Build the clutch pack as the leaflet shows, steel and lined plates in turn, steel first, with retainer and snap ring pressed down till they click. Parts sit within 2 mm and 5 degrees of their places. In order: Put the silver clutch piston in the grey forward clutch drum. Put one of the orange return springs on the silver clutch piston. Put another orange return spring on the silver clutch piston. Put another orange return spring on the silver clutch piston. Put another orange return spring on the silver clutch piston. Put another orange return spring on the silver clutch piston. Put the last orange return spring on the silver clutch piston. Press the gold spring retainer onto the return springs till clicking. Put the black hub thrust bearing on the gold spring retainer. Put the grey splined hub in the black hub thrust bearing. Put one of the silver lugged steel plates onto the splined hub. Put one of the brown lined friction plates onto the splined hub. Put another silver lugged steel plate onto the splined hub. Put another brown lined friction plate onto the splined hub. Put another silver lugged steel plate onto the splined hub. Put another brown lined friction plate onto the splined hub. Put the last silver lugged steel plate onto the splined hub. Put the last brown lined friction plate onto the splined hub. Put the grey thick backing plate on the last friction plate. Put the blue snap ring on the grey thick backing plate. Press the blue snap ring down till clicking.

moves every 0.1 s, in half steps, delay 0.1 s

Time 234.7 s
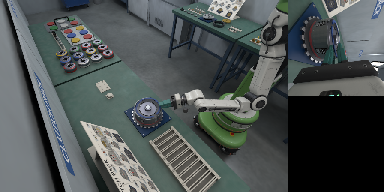C549 R527687393405529491472404498015e666671390

R500504500503500460500e457494491
R500502500503500460500
R500504500504500462500
R500502500502500463500
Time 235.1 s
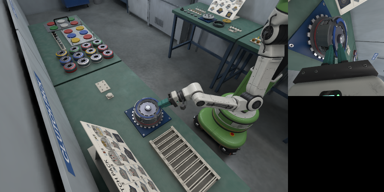C549 R527688393416554493446416495015e658670388

R500502500502500461500
R500502500503500460500
R500502500503500460500
R502502500504500462500
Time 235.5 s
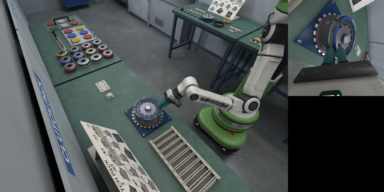C549 R527689393434575494425434494014e645662378

R500502500504500462500
R500504500502500463500
R500502500502500461500
R500502500503500460500
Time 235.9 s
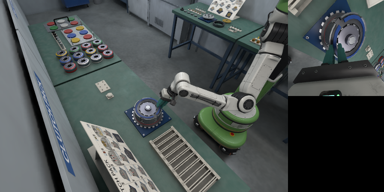C549 R527689393458591496410458493015e631653373

R500502500504500462500
R502502500504500464500
R502498500502498465500
R500490500501498469540
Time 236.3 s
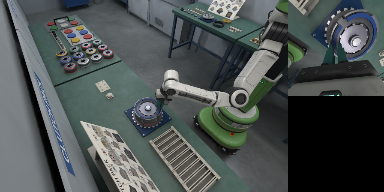C549 R527690393484599499402484492015e616643373

R497480503502500481540
R490474502503502493540
R479480507504502499540
R470492511504502499540
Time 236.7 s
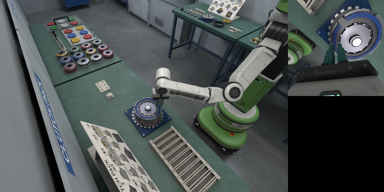C549 R526686393499600500400499492015e607635375

R466498514504502501540
R466498514504502501540
R466500514504502501540
R464500514504502501540
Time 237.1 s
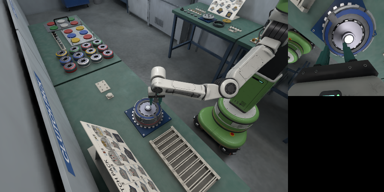C549 R520685395500600504400500493048e602632378

R466500514504502501537
R468500513504500501500
R470504513504500501500
R475510510
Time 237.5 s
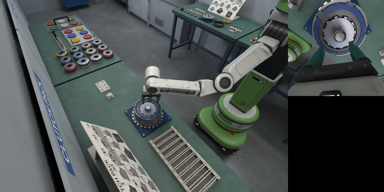C549 R513685398500600507400500494084e595627383

R483516506502502502500
R492518502
hold
R500504500
